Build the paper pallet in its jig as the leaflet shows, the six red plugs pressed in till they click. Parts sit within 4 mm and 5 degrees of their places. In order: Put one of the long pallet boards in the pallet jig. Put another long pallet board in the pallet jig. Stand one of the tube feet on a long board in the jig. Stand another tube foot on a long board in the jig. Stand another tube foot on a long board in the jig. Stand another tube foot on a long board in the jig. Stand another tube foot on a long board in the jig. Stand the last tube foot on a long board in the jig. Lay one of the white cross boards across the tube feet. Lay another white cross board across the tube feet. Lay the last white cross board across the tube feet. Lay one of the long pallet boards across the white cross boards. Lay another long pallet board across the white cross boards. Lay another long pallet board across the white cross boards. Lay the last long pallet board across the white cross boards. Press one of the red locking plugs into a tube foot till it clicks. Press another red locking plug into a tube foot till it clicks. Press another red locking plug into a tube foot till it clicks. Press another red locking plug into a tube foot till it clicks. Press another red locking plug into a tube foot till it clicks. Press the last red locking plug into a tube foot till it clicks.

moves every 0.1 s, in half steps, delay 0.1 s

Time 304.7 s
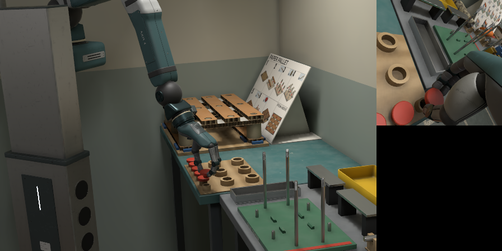C515 R505623613500600500572500431027t515527624i521569625m504569625e454488656

R506416608500484500500
R509434624502480500500
R514458633502476502500
R522478638502472502500
R525490643502470502500
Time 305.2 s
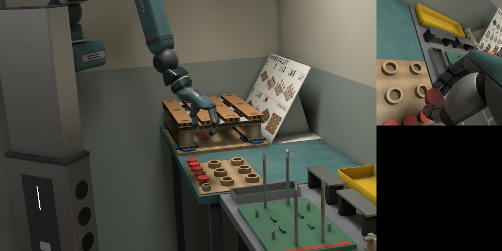C515 R506606638500600500582499442027t515527624i521569625m504569625e454472670

R527496645502470500500
R527496647500468500500
R524496649500466500500
R524496649502466500500
R524496649502466500500
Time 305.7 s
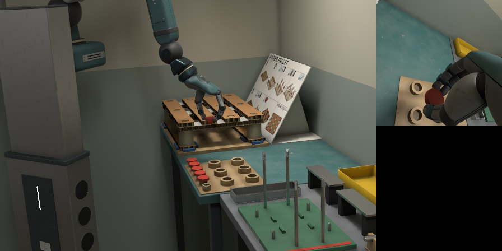C515 R512604677500600499595500470027t515527624i521569625m504569625e461467692

R526498651502466500500
R526502649502466500500
R526504649502466500500t500511498
R526502651502468500500
R528500653502468500500
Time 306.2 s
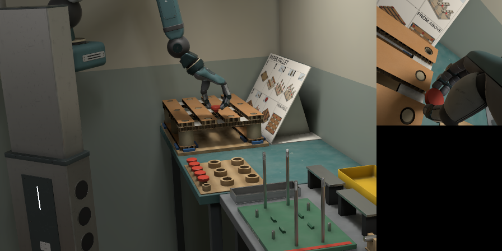C515 R519604713500600499600500500027t515527624i521569625m504569625e464467712

R528502653502468500500
R526502653502470498500
R524500651502470498500
R522498648500472500500
R522498648500472500500
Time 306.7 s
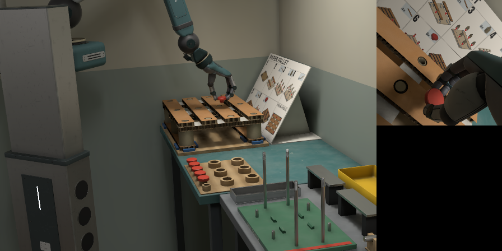C515 R525604746500600500597500524027t515527624i521569625m504569625e465470727

R522498648502474500500
R524494649502476500500
R525494647502478500500
R523494642502480498500
R518502621502484498500
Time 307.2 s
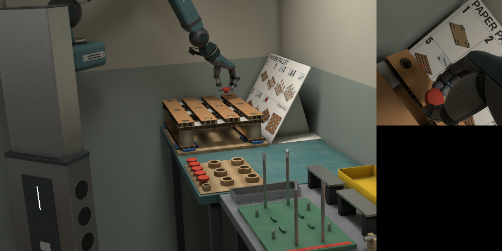C515 R532603786499600500589501547027t515527624i521569625m504569625e463480747

R513516584500488500500
R506520547
R502512518502498498500
hold
hold
